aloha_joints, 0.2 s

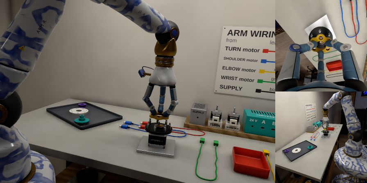R joints 58 21 -2 94 1 65 11, 290 -400 129, 0 0 -100, 31 -95 -1, 28, tips 0 -20 146, 20 11 146, -20 11 146. Torso joints 485. Base. Camera -427 -305 346, 98 -2 -21, -1 -100 6
[1.020, 0.367, -0.037, 1.648, 0.014, 1.132, 0.196, 0.19, 0.000, -0.020, 0.146, 0.020, 0.011, 0.146, -0.020, 0.011, 0.146, 0.485, 0.000, 0.000, 0.000]

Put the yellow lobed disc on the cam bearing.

[1.032, 0.374, -0.025, 1.660, 0.005, 1.111, 0.198, 0.09, 0.000, -0.017, 0.144, 0.012, 0.007, 0.143, -0.012, 0.008, 0.143, 0.485, 0.000, 0.000, 0.000]
